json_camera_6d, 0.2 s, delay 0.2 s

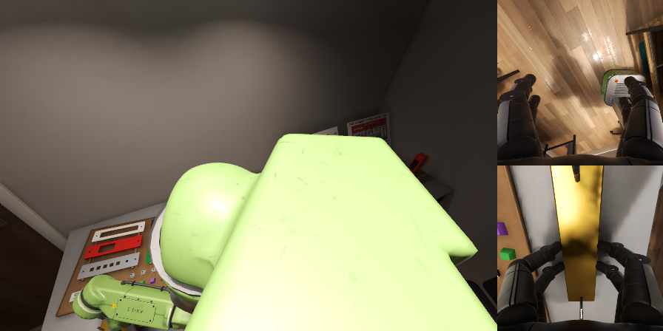R -388 527 649, -1 76 64, 29 62 -73, 49, tips 18 -33 146, 18 32 146, -18 32 146, -18 -33 146. L -469 856 -59, 0 77 64, 9 -64 77, 126, tips 18 74 147, 18 -74 147, -18 -74 147, -18 74 147. Base. Head -85 40. Camera 836, 0 -77 -64
{"right": {"position": [-0.388, 0.527, 0.649], "rotation": [0.958, -0.181, 0.223, 0.287, 0.618, -0.732], "gripper": 0.049, "thumb": [0.018, -0.033, 0.146], "index": [0.018, 0.032, 0.146], "middle": [-0.018, 0.032, 0.146], "ring": [-0.018, -0.033, 0.146]}, "left": {"position": [-0.469, 0.856, -0.059], "rotation": [-0.996, -0.055, 0.066, 0.087, -0.638, 0.766], "gripper": 0.126, "thumb": [0.018, 0.074, 0.147], "index": [0.018, -0.074, 0.147], "middle": [-0.018, -0.074, 0.147], "ring": [-0.018, 0.074, 0.147]}, "base": [0.000, 0.000, 0.000], "head": [-1.484, 0.693]}

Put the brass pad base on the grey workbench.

{"right": {"position": [-0.388, 0.528, 0.649], "rotation": [0.958, -0.182, 0.222, 0.287, 0.619, -0.731], "gripper": 0.051, "thumb": [0.018, -0.034, 0.146], "index": [0.018, 0.034, 0.146], "middle": [-0.018, 0.034, 0.146], "ring": [-0.018, -0.034, 0.146]}, "left": {"position": [-0.469, 0.856, -0.060], "rotation": [-0.996, -0.056, 0.066, 0.087, -0.637, 0.766], "gripper": 0.126, "thumb": [0.018, 0.074, 0.147], "index": [0.018, -0.074, 0.147], "middle": [-0.018, -0.074, 0.147], "ring": [-0.018, 0.074, 0.147]}, "base": [0.000, 0.000, 0.000], "head": [-1.484, 0.693]}
